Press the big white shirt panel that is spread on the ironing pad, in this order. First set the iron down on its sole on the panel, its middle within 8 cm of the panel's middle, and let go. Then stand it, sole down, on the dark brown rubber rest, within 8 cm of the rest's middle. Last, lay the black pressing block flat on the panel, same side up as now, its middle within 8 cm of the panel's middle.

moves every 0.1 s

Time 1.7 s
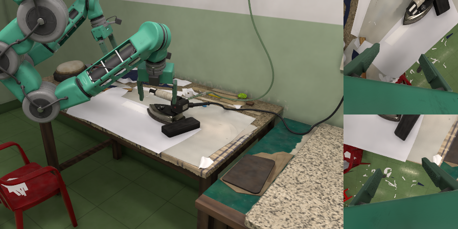C526 R490610499502594533599504484104e407594460 L438599592533594501486506401104e350593551

hold
R500501503500499499500 L498497502
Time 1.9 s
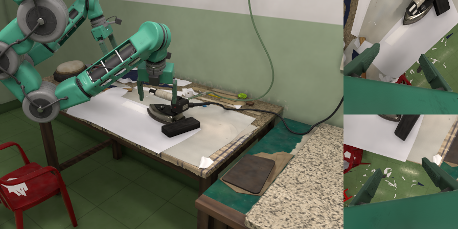C526 R490610499502594533599504484104e407594460 L438599592533594501486506401104e350593551

R499501507500497496494 L494493505
R499502515499495493500 L488485509
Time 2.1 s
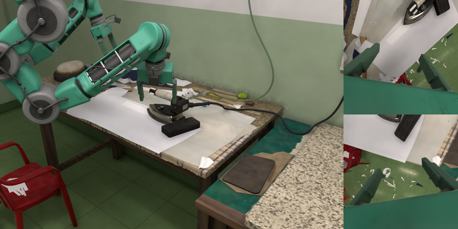C526 R490611501504594533599501486102e407595460 L437597593533594501486506401104e350592551

R498503522499492489489 L483478514e495484503
R498504529499490486500 L479474517e493478503
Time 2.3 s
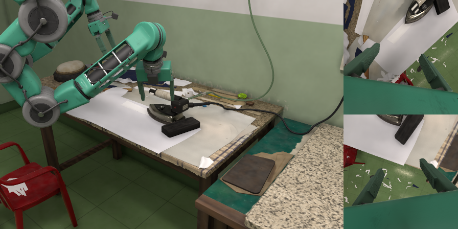C526 R490611505509594533599494492093e406597459 L433593596534594501486506401104e349590552

R498505533499489484495 L478472518e492475502
R498505535499488483500 L481476515e493478502
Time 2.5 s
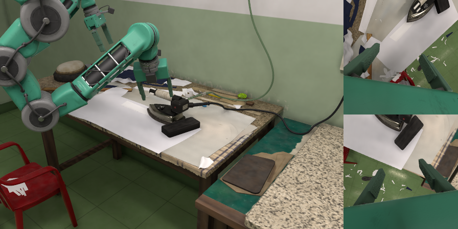C526 R489613512516593533599483499088e405600457 L429588599533594501486506401104e347585552

R498505536499488483495 L486482511
R499505536499488483500 L493490506
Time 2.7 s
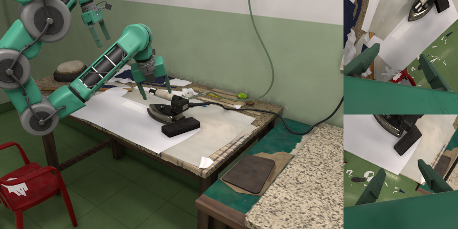C526 R489613518524591533596472507083e404602454 L427585601533594501486506401104e346582553

R499506537499488483495
R500507537499488483500
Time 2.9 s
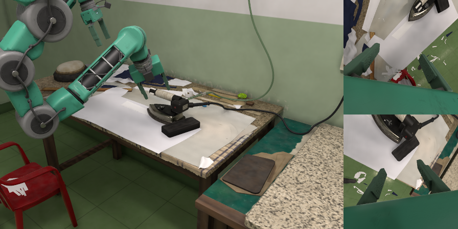C526 R489615525531588535591462515079e404603452 L426584601533594501486506401104e346581553

R500506538499488483494 L500500500
R500507538498488483500
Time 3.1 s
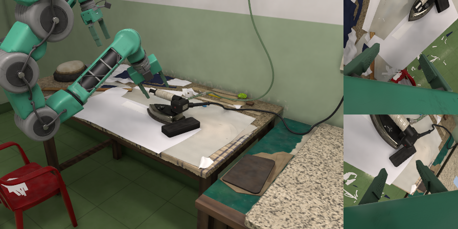C526 R489616532538585537585452522073e405605450 L426584601533594501486506401104e346581553

R500507539498487483494
R501509540499487483500
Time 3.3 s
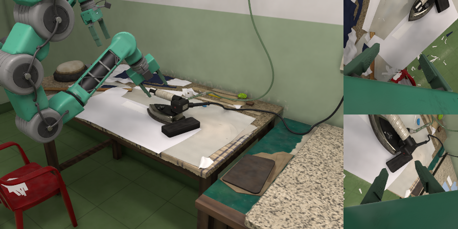C526 R489617540544581539577444530068e406605449 L426584601533594501486506401104e346581553

R502508540499488483495
R502510541499488483500
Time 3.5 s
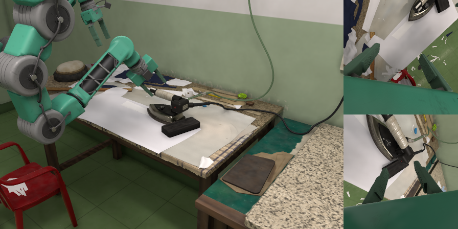C526 R489619548550576542568436536064e408606448 L426584601533594501486506401104e346581553

R503509541499488483496
R503510539499488484500
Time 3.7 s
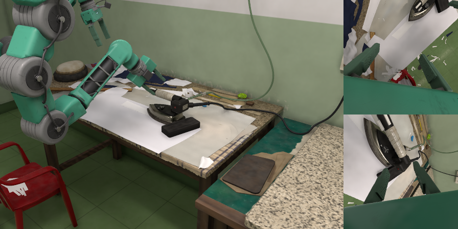C526 R490621555554571545557429542060e410608449 L426584601533594501486506401104e346581553

R503509538499489485500
R502508531499491487500
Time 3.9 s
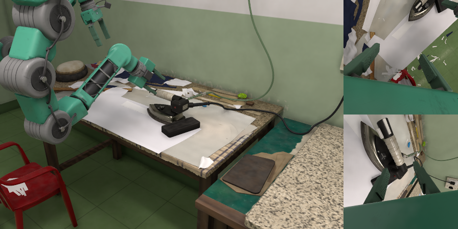C526 R490622563557566549547425546060e412608451 L426584601533594501486506401104e346581553

R502506522499494491500
R502504511499496495500
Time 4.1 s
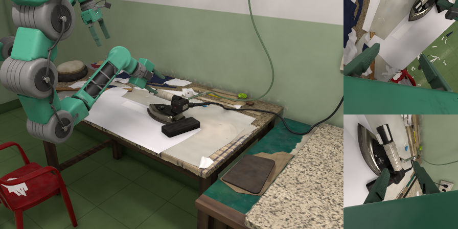C526 R490623566559563550542423548060e413609452 L426584601533594501486506401104e346581553

R502502505500498497497
R501501501500499499497
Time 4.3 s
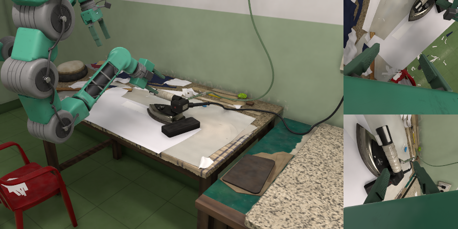C526 R491623567560562551539422548060e413609453 L426584601533594501486506401104e346581553

R500501500500500500497
hold
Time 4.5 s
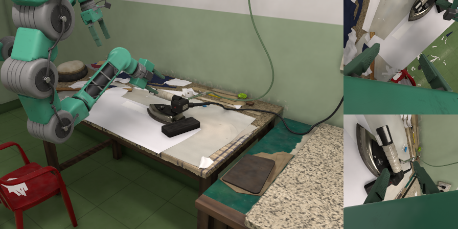C526 R490624567559562551540422548059e413609452 L426584601533594501486506401104e346581553

R500501500500500500497
R500500500
hold
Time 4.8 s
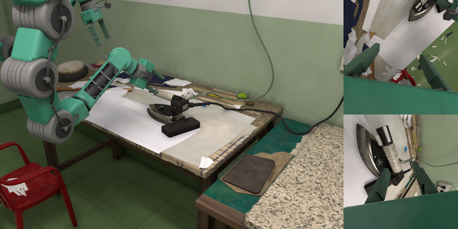C526 R490624567559562551540422548057e413609452 L426584601533594501486506401104e346581553

hold
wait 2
R502506501
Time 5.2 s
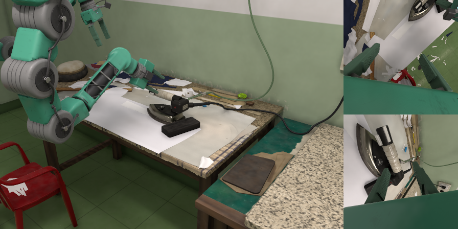C526 R490624567559562551540422548057e413609452 L426584601533594501486506401104e346581553

R503513503500501500500
R506522505
